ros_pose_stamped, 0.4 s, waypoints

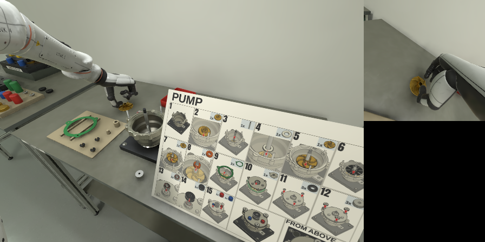R 763 203 887, 8 -3 -100, 94 -34 9, 14, tips 24 41 155, 25 92 157, 9 62 105, -14 57 94, -30 56 85. Camera 136 -216 1321, 76 17 -63, 18 -98 -5
pose: {position: {x: 0.7626, y: 0.2028, z: 0.8871}, orientation: {x: 0.819, y: 0.572, z: 0.025, w: 0.036}}
gripper: {position: 0.0141}
thumb: {thumb_x: 0.0239, thumb_y: 0.0414, thumb_z: 0.1548}
index: {index_x: 0.0246, index_y: 0.0918, index_z: 0.1570}
middle: {middle_x: 0.0087, middle_y: 0.0617, middle_z: 0.1054}
ring: {ring_x: -0.0144, ring_y: 0.0569, ring_z: 0.0940}
little: {little_x: -0.0300, little_y: 0.0557, little_z: 0.0849}

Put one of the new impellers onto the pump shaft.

pose: {position: {x: 0.7629, y: 0.2044, z: 0.8708}, orientation: {x: 0.819, y: 0.572, z: 0.017, w: 0.028}}
gripper: {position: 0.0139}
thumb: {thumb_x: 0.0243, thumb_y: 0.0414, thumb_z: 0.1556}
index: {index_x: 0.0246, index_y: 0.0908, index_z: 0.1570}
middle: {middle_x: 0.0083, middle_y: 0.0614, middle_z: 0.1055}
ring: {ring_x: -0.0145, ring_y: 0.0569, ring_z: 0.0941}
little: {little_x: -0.0298, little_y: 0.0559, little_z: 0.0843}
